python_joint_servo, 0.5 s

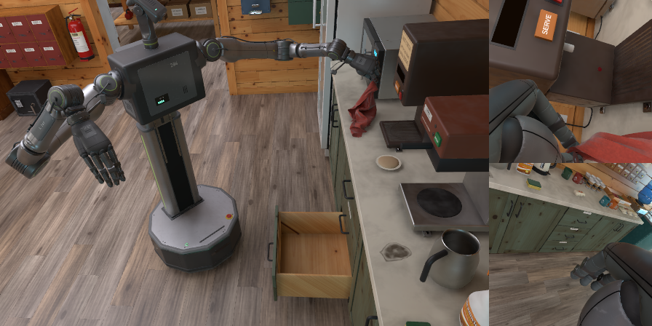R joints 46 71 117 74 -107 38, 568 -450 1260, 0 0 -100, 100 0 0, 114, tips 18 -13 147, 25 124 148, 5 125 149, -15 125 145, -33 123 122. L joints 18 72 83 36 -55 -4, 654 825 1096, 16 62 -77, -98 1 -20, 0, tips 15 -45 149, 20 -61 149, 7 -53 75, -12 -51 66, -26 -50 61. Torso joints 768. Camera 1554 -623 1947, -64 44 -63, 63 77 -10
right.servo_j([0.804, 1.247, 2.043, 1.284, -1.860, 0.671])
right.gripper.move(0.114)
right.move_thumb(0.018, -0.013, 0.147)
right.move_index(0.025, 0.124, 0.148)
right.move_middle(0.005, 0.125, 0.149)
right.move_ring(-0.015, 0.125, 0.145)
right.move_little(-0.033, 0.123, 0.122)
left.servo_j([0.316, 1.263, 1.450, 0.628, -0.953, -0.077])
left.gripper.move(0.000)
left.move_thumb(0.015, -0.045, 0.149)
left.move_index(0.020, -0.061, 0.149)
left.move_middle(0.007, -0.053, 0.075)
left.move_ring(-0.012, -0.051, 0.066)
left.move_little(-0.026, -0.050, 0.061)
torso.move(0.768)

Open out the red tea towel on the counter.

left.servo_j([0.172, 1.279, 1.452, 0.515, -0.904, 0.082])
left.move_thumb(0.019, -0.061, 0.144)
left.move_index(0.022, -0.046, 0.144)
left.move_little(-0.025, -0.049, 0.061)
